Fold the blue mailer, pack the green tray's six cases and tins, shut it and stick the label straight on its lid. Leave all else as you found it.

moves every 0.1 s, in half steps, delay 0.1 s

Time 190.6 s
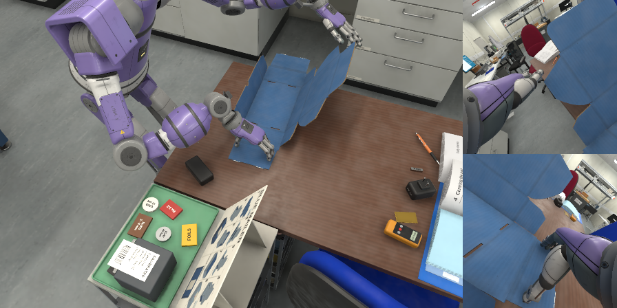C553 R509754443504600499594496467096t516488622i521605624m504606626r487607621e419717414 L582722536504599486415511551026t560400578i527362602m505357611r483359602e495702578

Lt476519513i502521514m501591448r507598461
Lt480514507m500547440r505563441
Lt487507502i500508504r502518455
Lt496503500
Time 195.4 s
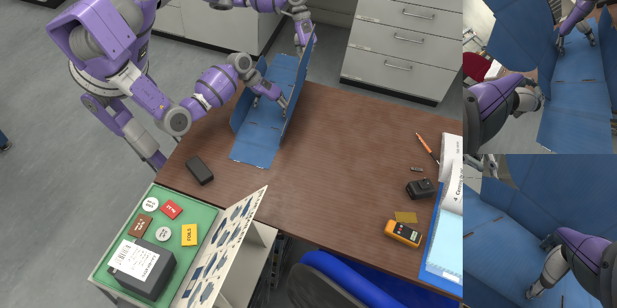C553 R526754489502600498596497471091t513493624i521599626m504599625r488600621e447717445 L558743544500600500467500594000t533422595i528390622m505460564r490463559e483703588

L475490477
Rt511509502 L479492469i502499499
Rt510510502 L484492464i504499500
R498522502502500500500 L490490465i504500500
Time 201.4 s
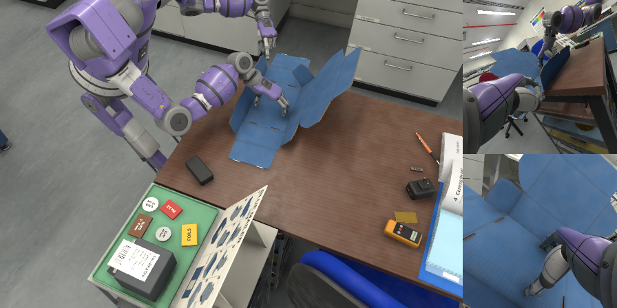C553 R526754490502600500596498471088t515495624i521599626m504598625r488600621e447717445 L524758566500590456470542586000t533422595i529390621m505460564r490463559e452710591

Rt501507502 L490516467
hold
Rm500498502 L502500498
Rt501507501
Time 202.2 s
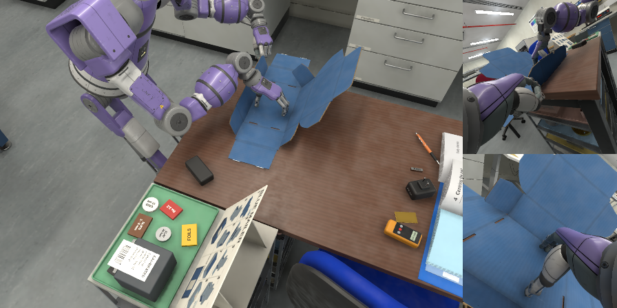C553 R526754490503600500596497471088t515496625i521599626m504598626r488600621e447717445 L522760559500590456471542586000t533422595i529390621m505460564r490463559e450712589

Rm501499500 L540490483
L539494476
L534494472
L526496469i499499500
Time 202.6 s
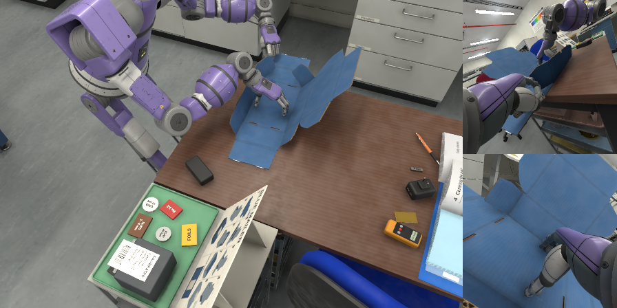C553 R526754490502600500596498471088t515495625i521599626m504598626r488600621e447717445 L529758556500590456471542586000t533422595i529391621m505460564r490463559e455712588

Rt501505501 L520494464
L511492459
Rt501504501 L505490458
Rt501504500 L499488460i500498500
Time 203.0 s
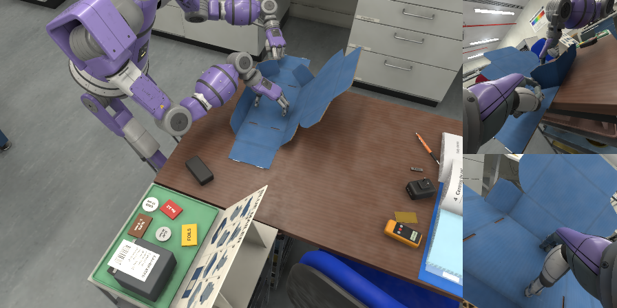C553 R526754490502600500596498471088t515495625i521599626m504598625r488600621e447717445 L533756549500590456471542586000t533422595i528392622m505460564r490463559e458714586

Rm501500500 L496488465i501497499
L496494479
Li501497499
hold
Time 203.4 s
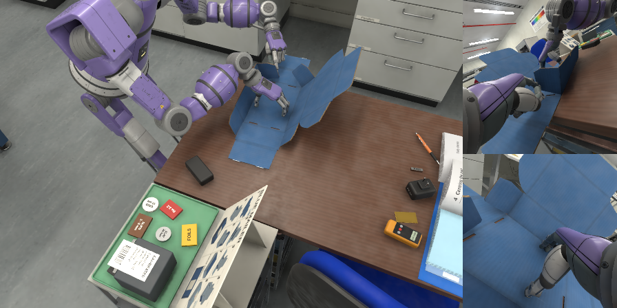C553 R526754490502600500596498471089t515495624i521599626m504598625r488600621e447717445 L532754542500590457471542586000t533422595i528391622m505460564r490463559e457715585

L502500500
Rm501500501 Li501497499
Rt501504501 L500500496i501497498
L494498485i501497498
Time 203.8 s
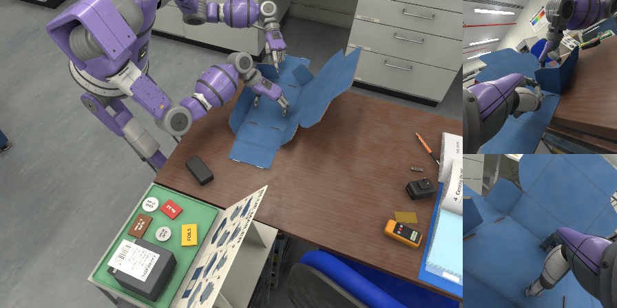C553 R526754490502600500596498471089t515495624i521599626m504598625r488600621e447717445 L532754542500590456471542586000t533422595i529389621m505460564r490463559e456715585

L487494476
Rt502504502 L481492476i500501500
Rt502505502 L479494477
L474496479i500502501
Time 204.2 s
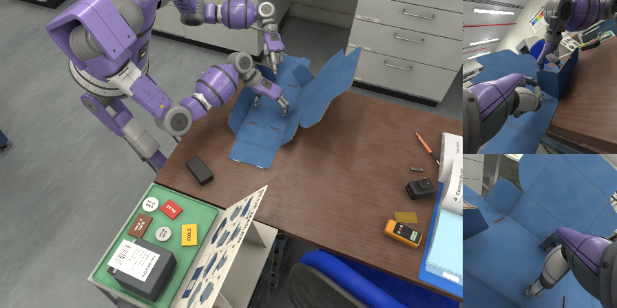C553 R526754490502600500596498471088t515495625i521599626m504598625r488600621e447717445 L529753538500590456471542586000t533422595i529388620m505460564r490463559e452716584

L476498483
Rm501501501 L485498490i501501501
hold
Li501501500
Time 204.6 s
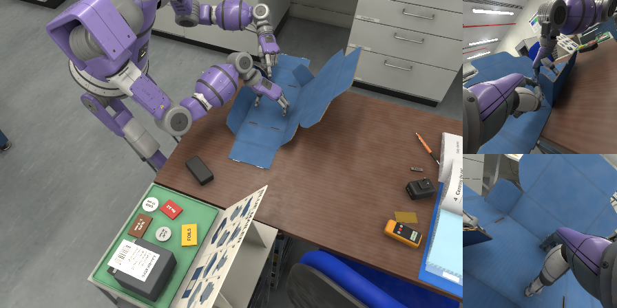C553 R526754490502600500596498471088t515496625i521599626m504598625r488600621e447717445 L525752535500590456471542586000t533422595i529390621m505460564r490463559e449716584

Rt501504500 Li501500500
hold
Rt501503500
hold
Li500500499
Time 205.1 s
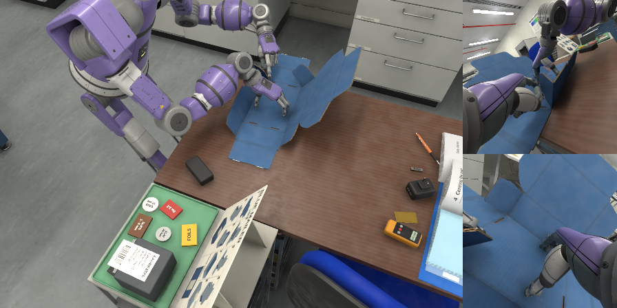C553 R526754490502600500596498471089t515495624i521599626m504598625r488600621e447717445 L525752535500590456471542586000t533422595i529390622m505460564r490463559e449716583

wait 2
Li500501500
Rm501502501
Rm501502500
hold
Li501500501
hold
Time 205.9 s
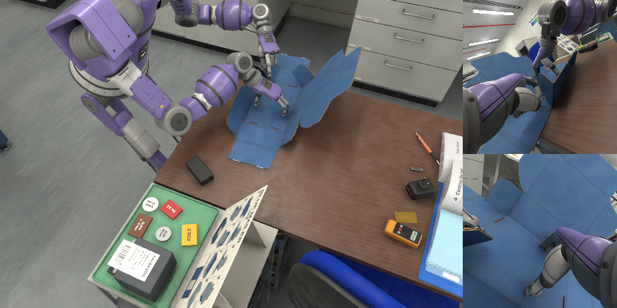C553 R526754490502600500596498471088t515495624i521599626m504598625r488600621e447717445 L525752535500590456471542586000t533422595i528391621m505460564r490463559e449716584

hold
Rt502503501
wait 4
Rm501502501
hold
Rt502502500 Li500500499
hold
hold
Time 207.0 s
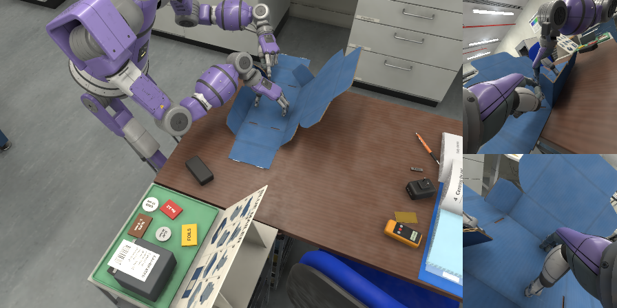C553 R526754490502600500596498471088t515495625i521599626m504598625r488600621e447717445 L525752535500590456471542586000t533422595i529391622m505460564r490463559e449716584

hold
Li500501501
Rt502503501
Rt502504501m501503500
Li501499500
Rt502504501
Rt502504501
hold
Rt502505502
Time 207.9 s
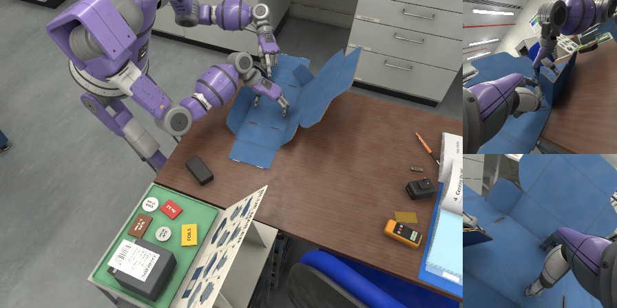C553 R526754490502600500596498471088t515496624i521599626m504599625r488600621e447717445 L525752535500590456471542586000t533422595i529390622m505460564r490463559e449716584

hold
Rt502505501
hold
Rt502504500
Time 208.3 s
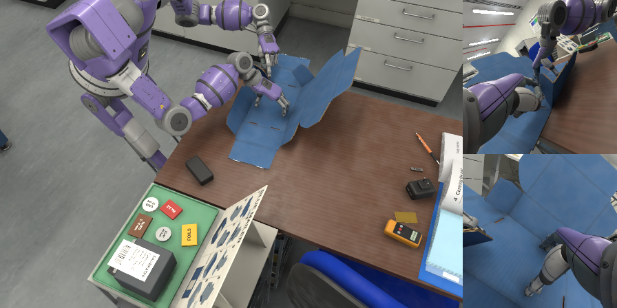C553 R526754490502600500596498471088t515496625i521599626m504599625r488600621e447717445 L525752535500590456471542586000t533422595i529390622m505460564r490463559e449716584

hold
Rt502503501
Rt502503501 Li500500499
hold
Rm500501501 L498502500
Rt502503500 L490502497
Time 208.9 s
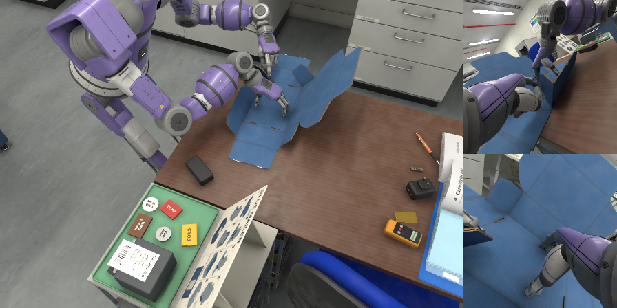C553 R526754490502600500596498471088t515496625i521599626m504599625r488600621e447717445 L525752535500590456471542586000t533422595i529390621m505460564r490463559e449716584

Rt502502500 L486502496i500501500
L490502497i500501501
hold
Li501501501
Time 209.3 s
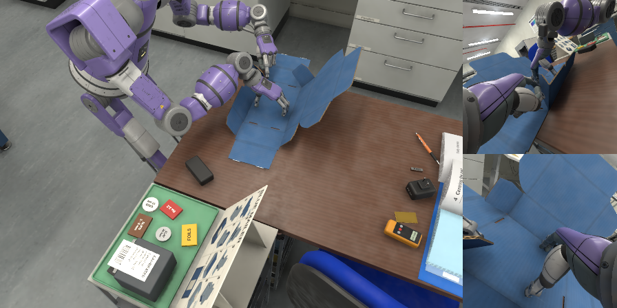C553 R526754490502600500596498471089t515495624i521599626m504599625r488600621e447717445 L523752534500590456471542586000t533422595i528391621m505460564r490463559e447716583

Li501500500
L507500507
L525500531i501499500
L540502553
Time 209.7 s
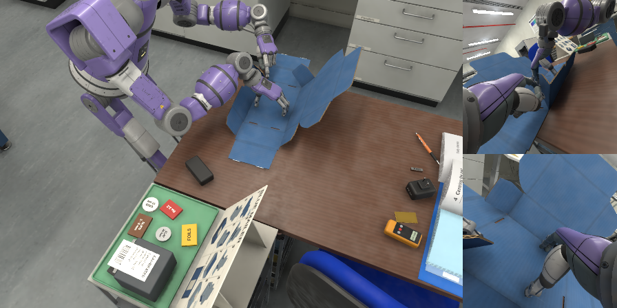C553 R526754490502600500596498471089t515495624i521599626m504599625r488600621e447717445 L524752535500590456471542586000t533422595i529390621m505460564r490463559e447716584

L544504570
L538506569500500502500i500501500
L529504562495500505500
L522502551493502511500
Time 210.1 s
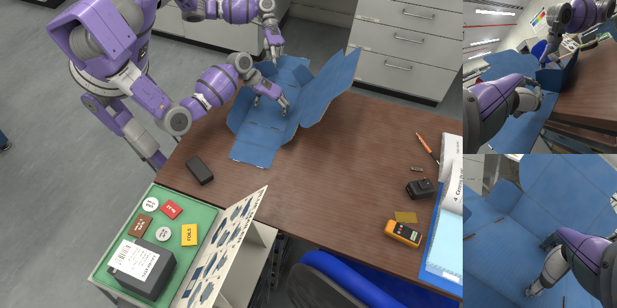C553 R526754490502600500596498471089t515495624i521599626m504599625r488600621e447717445 L532753549499590456471542586000t533422595i529390621m505460564r490463559e455713587

Rt502503501 L516502536487504521500
L513502524485504526500
L510504517483504528500
L508506517483504526500
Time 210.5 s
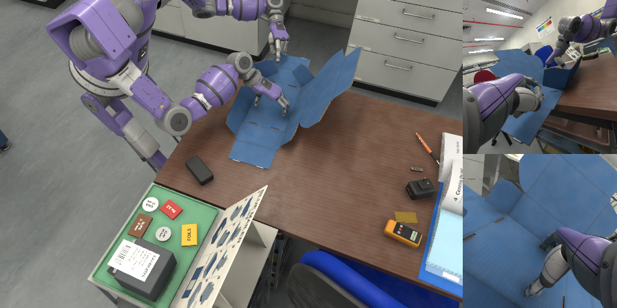C553 R526754490502600500596498471089t515495624i521599626m504599625r488600621e447717445 L534753556483582446465547581000t533422595i529391621m505460564r490463559e468710588

L508508515483504526500
Rt502503501m500501500 L508508515483504526500
L507510513483506528500
L507512511485506526500
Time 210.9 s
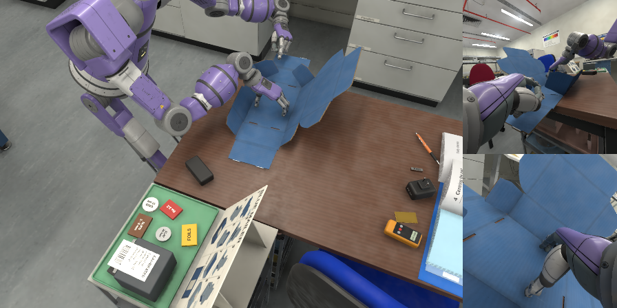C553 R526754490502600500596498471089t515495625i521599626m504599625r488600621e447717445 L535753558469571437459550576000t533422595i529391621m505460564r490463559e478708586

L505512509487504523500
L501506506492502515500e591450466
Rt502503500 L498500504495502507500e565456475
hold
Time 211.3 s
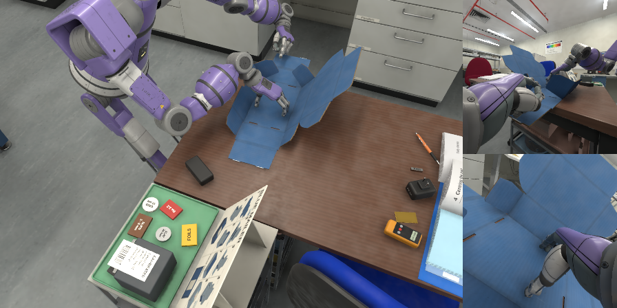C553 R526754490502600500596498471089t515495625i521599626m504599625r488600621e447717445 L535754559458560432454551573000t533422595i529391621m505460564r490463559e500697578

hold
Rt502502501
hold
L504504500502498502500e489506505
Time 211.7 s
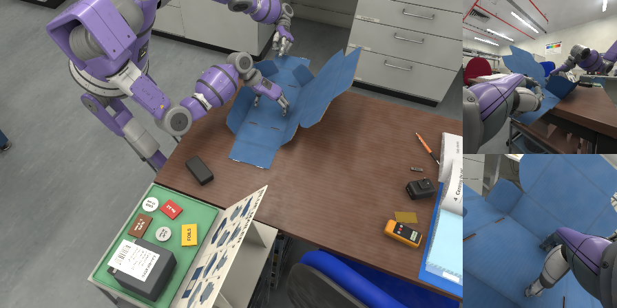C553 R526754490502600500596498471089t515495624i521599626m504599625r488600621e447717445 L534754560457560432454551573000t533422595i529391621m505460564r490463559e500697577

L504504504504494502500e447532522
L497498508505490505500
L493492509505486505500
Rt502502500 L495492511505484505500
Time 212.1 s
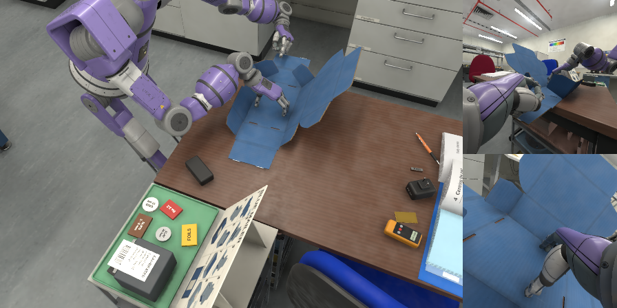C553 R526754490502600500596498471089t515495625i521599626m504599625r488600621e447717445 L534754561459561432450547573000t533422595i529391621m505460564r490463559e491702582

L496496518507480505500
Rt502501500 L497498522509476507500
L497500526509474507500
L501502526509476507500
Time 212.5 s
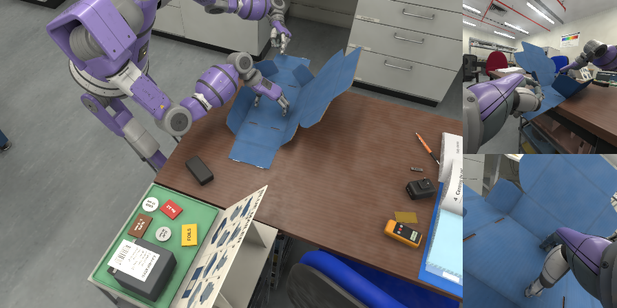C553 R526754490502600500596498471089t515495624i521599626m504599625r488600621e447717445 L534753564467564431438540567000t533422595i529391621m505460564r490463559e478706588

Rm500501501 L503500529509476507500
L504502531513478510500
L506506537515480512500
L509508539517482512500
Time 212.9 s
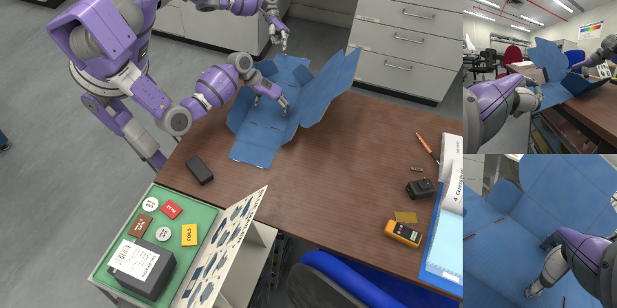C553 R526754490502600500596498471089t515495624i521599626m504599625r488600621e447717445 L534753571474568431425531559000t533422595i529391621m505460564r490463559e469706592

Rt503501500m501501501 L511510540517484510500
L514522538515486508500
L512538532509492505500
L510550519504496504500
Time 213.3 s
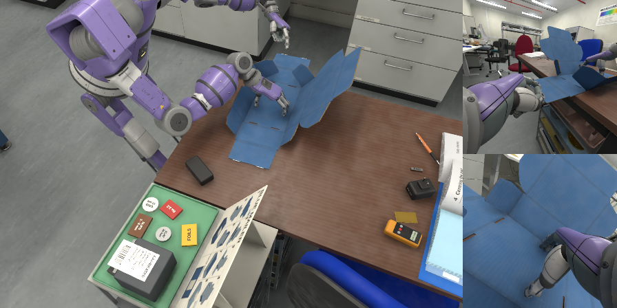C553 R526754490503600500596497471089t515495624i521599626m504599626r488600621e447717445 L537758579476573436417519553000t533422595i529391621m505460564r490463559e470703595

Rt502502501 L506556503
L498552482
Rm500501500 L488540462
L488522464
